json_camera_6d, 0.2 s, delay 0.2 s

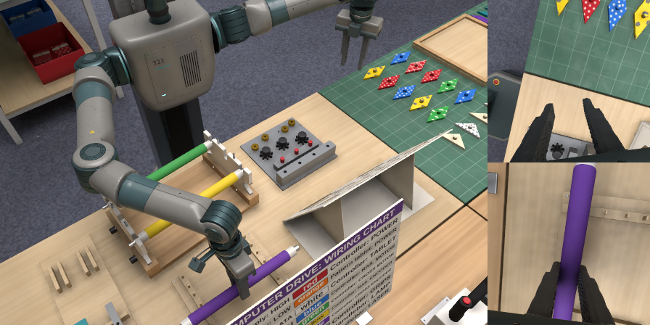R -8 311 1031, 15 73 66, -55 -49 67, 27. L 351 -322 1354, 5 65 76, 86 36 -37, 45. Base. Camera 1902, -6 -65 -76
{"right": {"position": [-0.008, 0.311, 1.031], "rotation": [-0.819, 0.467, -0.333, -0.554, -0.493, 0.671], "gripper": 0.027}, "left": {"position": [0.351, -0.322, 1.354], "rotation": [0.509, -0.674, 0.535, 0.859, 0.359, -0.366], "gripper": 0.045}, "base": [0.000, 0.000, 0.000]}

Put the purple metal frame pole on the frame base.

{"right": {"position": [-0.032, 0.245, 0.999], "rotation": [-0.814, 0.471, -0.341, -0.567, -0.513, 0.645], "gripper": 0.000}, "left": {"position": [0.351, -0.322, 1.354], "rotation": [0.509, -0.676, 0.533, 0.859, 0.358, -0.366], "gripper": 0.045}, "base": [0.000, 0.000, 0.000]}
